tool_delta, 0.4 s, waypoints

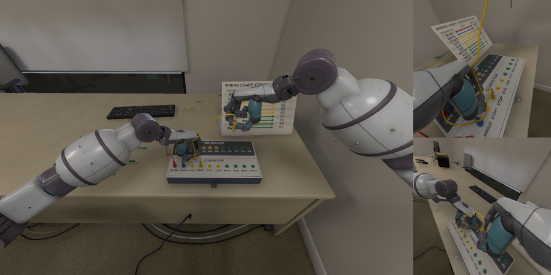R 93 335 388, -31 93 -20, -59 -2 81, 0, tips 24 43 133, 28 68 135, 9 55 79. L -50 536 414, 29 93 -21, -68 4 -74, 0, tips 24 -44 133, 28 -69 136, 9 -56 78. Base. Head 0 45. Camera 629, 0 71 71, 100 0 0

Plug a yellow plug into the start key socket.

R455486561500501503500t503518491i503482489m500500500 L498509508500500500501t502491496i501509496m500499500 B500500500
